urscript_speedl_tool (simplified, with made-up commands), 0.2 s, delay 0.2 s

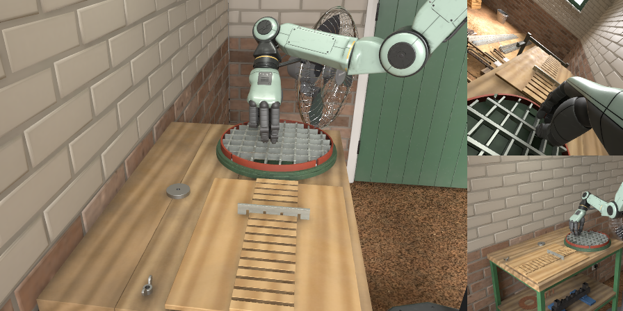R 90 433 996, 1 100 -2, -16 -2 -99, 8, tips 19 42 149, 31 70 150, 9 70 150, -13 48 79. Base. Camera 514, 0 44 90, 100 1 0

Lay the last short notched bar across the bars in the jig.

speedl(in_tool([0.025, 0.193, -0.006, 0.04, 0.00, 0.00]), a=5)
rq_move(237)
set_thumb([0.000, 0.000, 0.000])
set_index([0.000, 0.000, 0.000])
set_middle([0.000, 0.000, 0.000])
set_ring([0.000, 0.000, 0.000])
set_base([0.000, 0.000, 0.00])
